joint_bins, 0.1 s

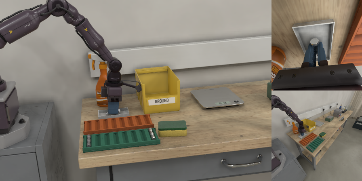R joints -13 60 -1 87 3 39 5, 430 91 22, -11 -1 -99, 7 -100 0, 8. Camera 397 -1307 547, 9 95 -31, 99 -11 -7

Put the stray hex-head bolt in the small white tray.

128 128 128 128 128 128 128 0
